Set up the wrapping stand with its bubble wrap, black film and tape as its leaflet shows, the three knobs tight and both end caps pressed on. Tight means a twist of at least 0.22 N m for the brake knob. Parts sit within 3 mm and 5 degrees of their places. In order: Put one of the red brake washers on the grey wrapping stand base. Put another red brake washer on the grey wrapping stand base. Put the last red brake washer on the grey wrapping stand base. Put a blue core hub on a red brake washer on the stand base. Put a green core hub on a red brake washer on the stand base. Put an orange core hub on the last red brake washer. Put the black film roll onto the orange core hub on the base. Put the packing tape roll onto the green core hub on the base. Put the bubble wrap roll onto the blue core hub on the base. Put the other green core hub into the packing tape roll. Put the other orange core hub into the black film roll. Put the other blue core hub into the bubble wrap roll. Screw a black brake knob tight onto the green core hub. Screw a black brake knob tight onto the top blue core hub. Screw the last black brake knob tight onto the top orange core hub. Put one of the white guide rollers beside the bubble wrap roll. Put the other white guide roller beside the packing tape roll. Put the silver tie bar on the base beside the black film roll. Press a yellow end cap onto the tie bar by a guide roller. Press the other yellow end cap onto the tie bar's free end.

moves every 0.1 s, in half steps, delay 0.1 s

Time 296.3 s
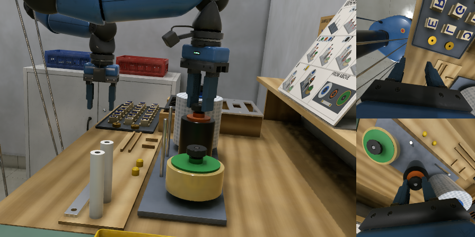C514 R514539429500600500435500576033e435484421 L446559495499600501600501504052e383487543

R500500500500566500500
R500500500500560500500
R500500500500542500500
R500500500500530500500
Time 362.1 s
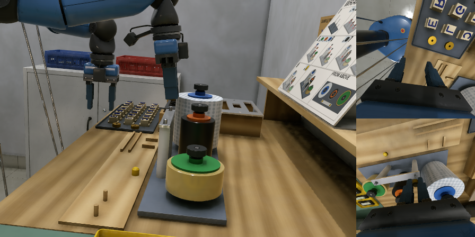C514 R499538445517599499507500600015e413490422 L446559495499600501600501504052e383487543

R498504499
hold
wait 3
R500500500
R499502502
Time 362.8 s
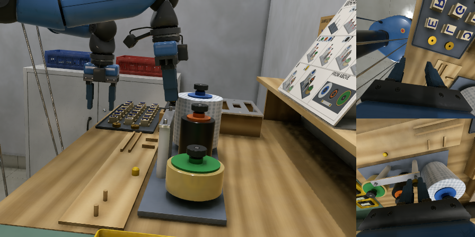C514 R498539445517599499507500600015e413490422 L446559495499600501600501504052e383487543

R499506502
R499508502
R500508500
R500508500
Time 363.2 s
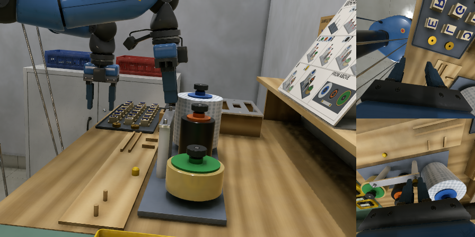C514 R498540445517599499507500600015e413490422 L446559495499600501600501504052e383487543

R500508500
R500506500
R500506500
R500506500
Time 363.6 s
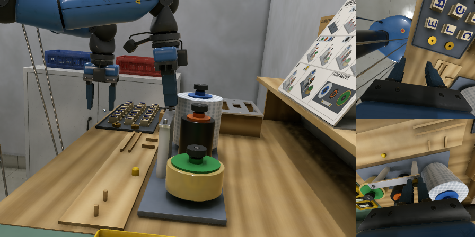C514 R498542445517599499507500600015e413490422 L446559495499600501600501504052e383487543

R500506500
R500504500
R500504500
hold
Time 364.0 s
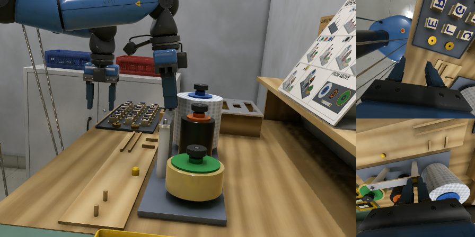C514 R498543445517599499507500600015e413490422 L446559495499600501600501504052e383487543

R500502500
R499504502
hold
R500502500
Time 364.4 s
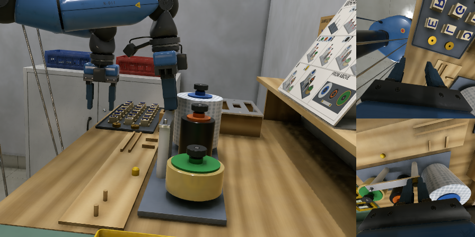C514 R498544445517599499507500600015e413490422 L446559495499600501600501504052e383487543

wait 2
R500502500
hold
R500504500
R500506500
hold
R500508500
R500510500
R500512500
hold
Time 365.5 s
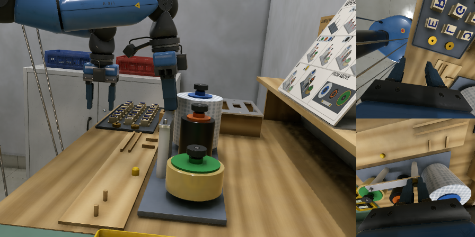C514 R498544445517598499507500600015e413490422 L445559495499600501600501504052e383487543

hold
R500514500
hold
hold
hold
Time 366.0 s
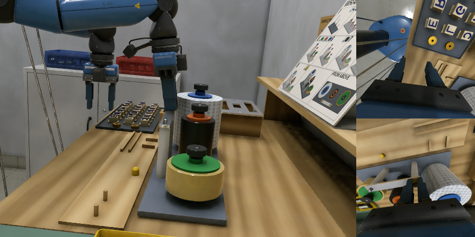C514 R499544445517598499507500600015e413490422 L445559495499600501600501504052e383487543

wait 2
R500510500
R500508500
R500504500
R500502500
R499500502
hold
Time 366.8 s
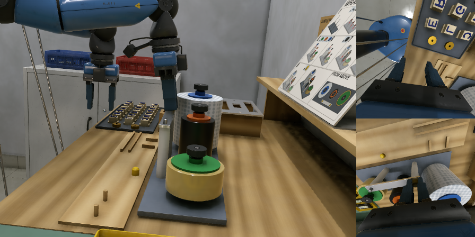C514 R498544445517599498507500600015e413490422 L446559495499600501600501504052e383487543

R500498500
hold
hold
hold
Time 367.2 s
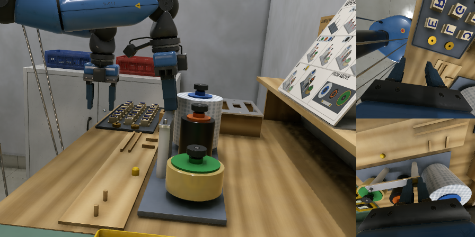C514 R498544445517599499507500600015e413490422 L446559495499600501600501504052e383487543

hold
hold
R499498502500500500515
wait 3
R500500500
